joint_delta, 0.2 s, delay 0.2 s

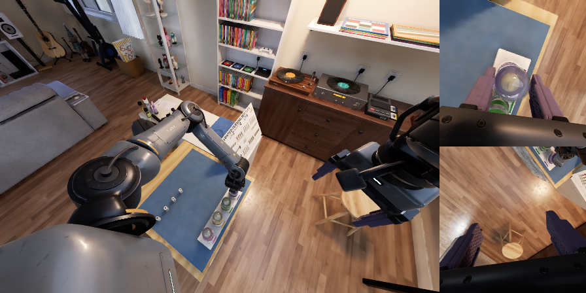R joints 150 -7 -130 86 -43 63 -172, 461 47 1424, 0 0 -100, 0 100 0, 94. L joints 67 51 -110 106 -57 -41 3, 402 308 926, 22 20 -95, 66 -75 0, 51. Torso joints 772. Base. Camera 191 66 1735, 25 53 -81, 91 -42 0

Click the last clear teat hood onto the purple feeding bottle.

L489496496490517495490491 B500500500
